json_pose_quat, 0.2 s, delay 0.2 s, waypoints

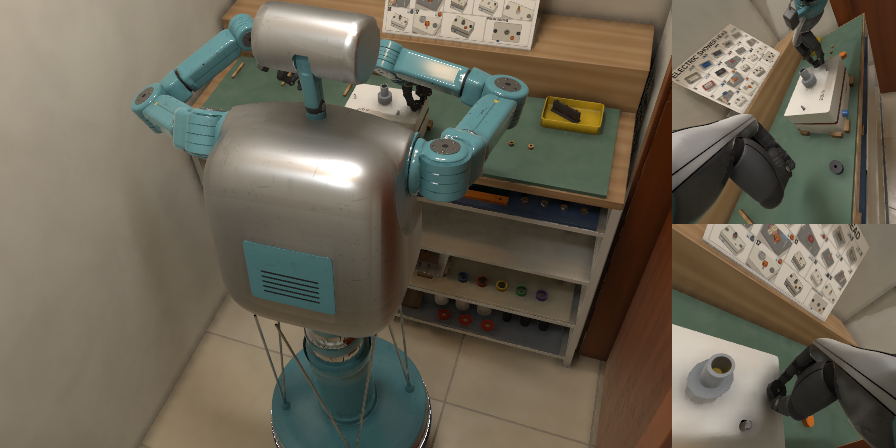R 531 -78 929, 0 0 -100, 83 -56 0, 6, tips 9 32 124, 16 60 125, 7 45 63. L 497 235 964, 0 0 -100, -74 67 0, 0, tips 21 -44 80, 17 -48 125, 7 -43 75. Base. Camera -765 -413 1984, 60 29 -74, 32 -94 -10
{"right": {"position": [0.531, -0.078, 0.929], "rotation": [0.001, -0.882, -0.472, -0.003], "gripper": 0.006, "thumb": [0.009, 0.032, 0.124], "index": [0.016, 0.060, 0.125], "middle": [0.007, 0.045, 0.063]}, "left": {"position": [0.497, 0.235, 0.964], "rotation": [0.001, 0.407, -0.913, 0.000], "gripper": 0.000, "thumb": [0.021, -0.044, 0.080], "index": [0.017, -0.048, 0.125], "middle": [0.007, -0.043, 0.075]}, "base": [0.000, 0.000, 0.000]}

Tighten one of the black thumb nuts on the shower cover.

{"right": {"position": [0.531, -0.077, 0.928], "rotation": [0.002, -0.882, -0.472, 0.000], "gripper": 0.000, "thumb": [0.016, 0.045, 0.120], "index": [0.018, 0.050, 0.121]}, "left": {"position": [0.497, 0.234, 0.964], "rotation": [0.002, 0.411, -0.911, 0.003], "thumb": [0.021, -0.045, 0.080]}}
